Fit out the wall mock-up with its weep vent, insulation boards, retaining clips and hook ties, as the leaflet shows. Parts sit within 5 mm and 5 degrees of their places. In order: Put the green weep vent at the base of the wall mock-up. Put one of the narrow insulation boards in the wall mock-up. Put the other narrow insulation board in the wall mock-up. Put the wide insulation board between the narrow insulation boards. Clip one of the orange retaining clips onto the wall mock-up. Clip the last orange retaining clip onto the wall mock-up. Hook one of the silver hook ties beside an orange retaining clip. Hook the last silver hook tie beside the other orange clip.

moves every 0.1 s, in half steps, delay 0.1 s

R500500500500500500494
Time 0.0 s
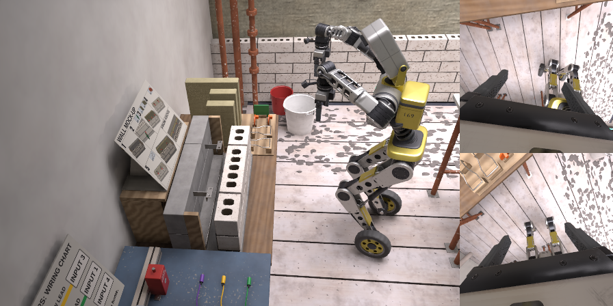C541 R597771715500600500545500589110e644748760 L583769621500600500545500589110e626733565

R495506504501498502500
R488516510502498506489e509492508
R476528521503496510500e520486514
R465538530506492513494e523488517
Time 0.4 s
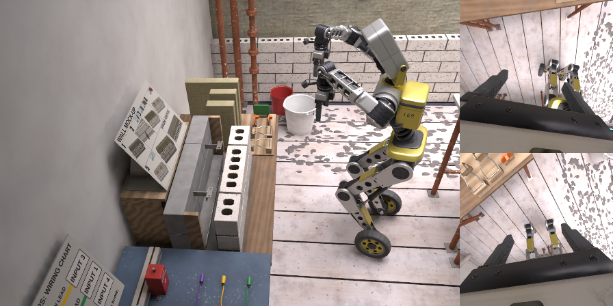C541 R595773717497600501544500590097e644747760 L583769621500600500545500589110e626733565

R457550536506490516500e517502520
R453556537506490519493
R450560537507488520500
R447564537510488521494
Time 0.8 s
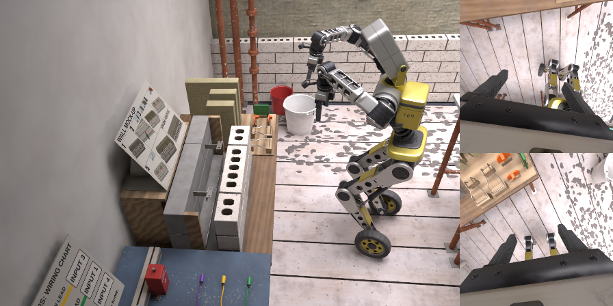C541 R584786725482598505536501593084e648750766 L583769621500600500545500589110e626733565

R450566537510488521500
R453564537507488520493
R452564536507490520500
R450566534508490522493
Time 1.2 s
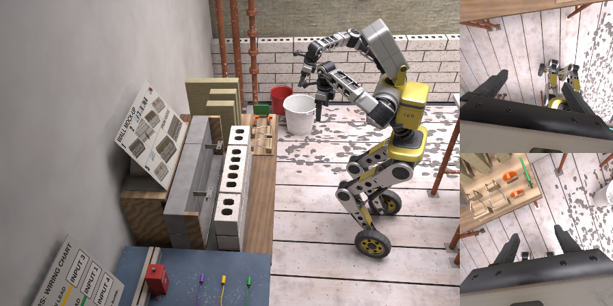C541 R573801733467594509528500596071e648759771 L584769621500600500545500589110e626733565

R452568530507490523500
R452566527504490523494
R454566526504490523500
R456566522504490523493
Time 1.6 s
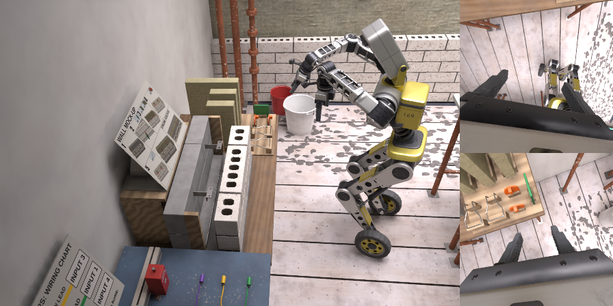C541 R563814739453588510521500598058e649766774 L583769621500600500545500589110e626733565

R459564519504490520500
R463558518504492520494
R470548515503494516500
R479532510502496512500
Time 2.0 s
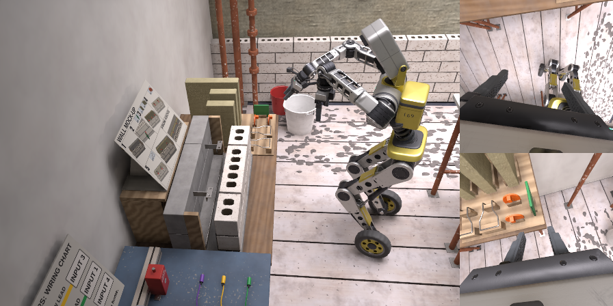C541 R554828743439578508513500599045e649777776 L583769621500600500545500589110e626733565

R488518505
hold
hold
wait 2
R493504501500500503496
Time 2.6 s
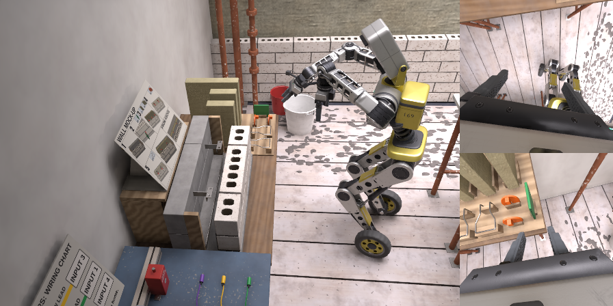C541 R553831744437577508512500599045e649779776 L583769621500600500545500589110e626733565

R484512500500500503491
R475522498500500503500
R468526496501500504496
R462532498501500507500
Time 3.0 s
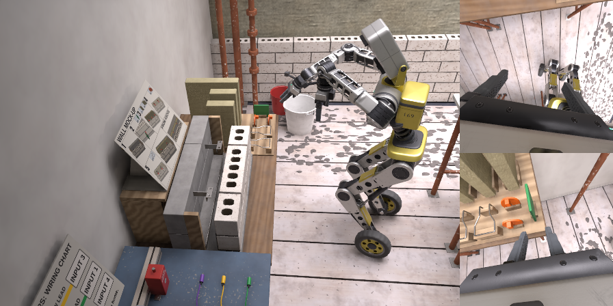C541 R549833744435576508512500599036e647781774 L583769621500600500545500589110e626733565

R459534498499500508500
R456536501501500507500
R457534502501500507500
R457534505
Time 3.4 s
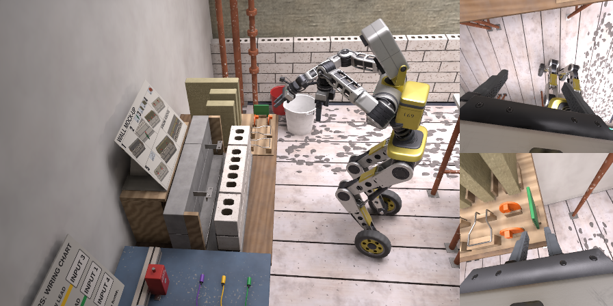C541 R540841743431572508512501599032e642786768 L583769621500600500545500589110e626733566

R460536508501500502503
R463532506501500502500
R467526504501500502495
R476518502
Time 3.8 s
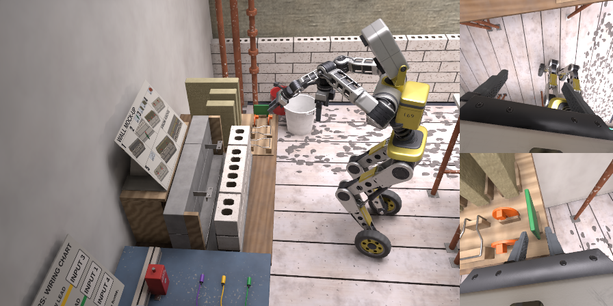C541 R531848745430571508512500599035e637792760 L583769621500600500545500589110e626733565

R486512502
R493506501
hold
hold
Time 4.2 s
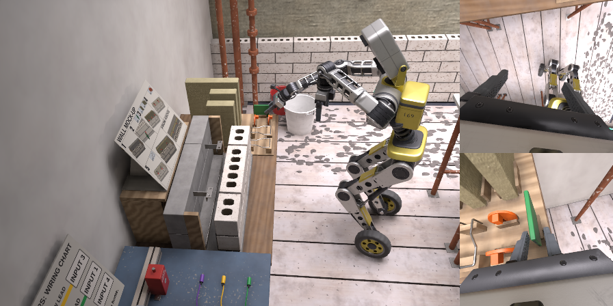C541 R527851745430570509512500599030e634794755 L583769621500600500545500589110e626733565

hold
R501500502500500500492
hold
hold
R500500500500500500492
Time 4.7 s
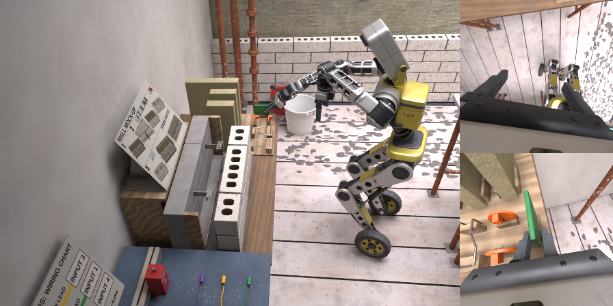C541 R527851745430570509512500599022e634794755 L583769621500600500545500589110e626733565

hold
R500500500500500500494
hold
R500500500500500500497
